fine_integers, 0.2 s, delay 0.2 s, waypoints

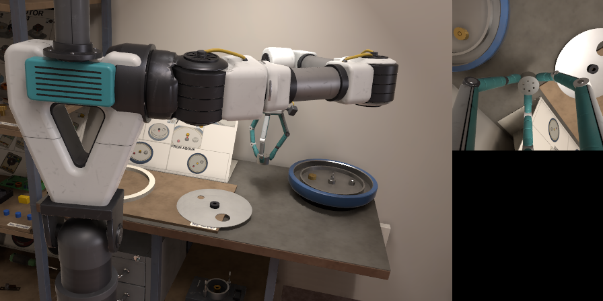R 509 -386 123, -1 1 -100, -25 97 1, 32, tips 0 -20 199, 20 12 199, -20 12 199. Base. Camera -708 -255 633, 92 -1 -38, 2 -100 8
50878,-38622,12270,3992,-31093,-122,3170,0,-2035,19855,1995,1208,19892,-1961,1215,19918,0,0,0

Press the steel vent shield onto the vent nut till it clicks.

53511,-49381,12294,3978,-31168,54,1817,0,-676,19440,185,132,19225,-71,31,19264,-2,49,2
